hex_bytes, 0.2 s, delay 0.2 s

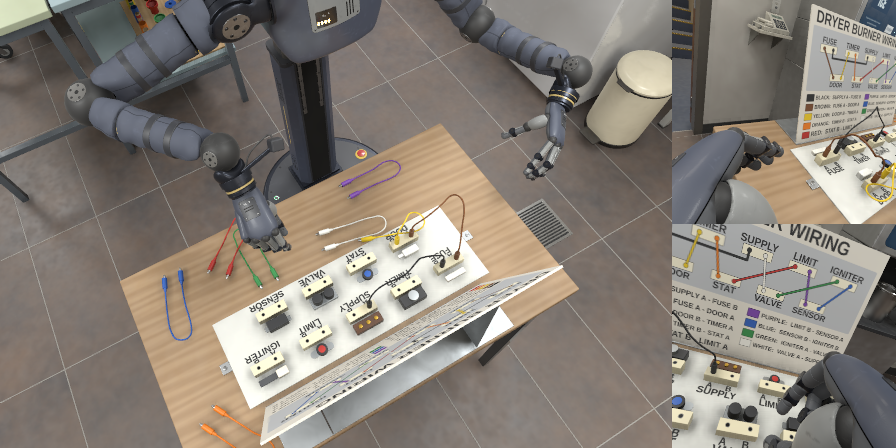R -145 940 456, 32 95 -2, 26 -11 -96, 10, tips 15 29 124, 15 65 125, 7 43 74, -10 40 66, -21 39 59. L 380 991 690, -76 59 -27, -27 9 96, 96, tips 15 12 123, 21 -106 124, 4 -106 125, -13 -107 122, -28 -104 102. Camera 1131, -4 89 46, 100 4 0

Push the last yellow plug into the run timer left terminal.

8747CD87789F8017ACE51800800800800800800800800800800800800800800800800800800800800800000800800800800800800800800800800800800800800800
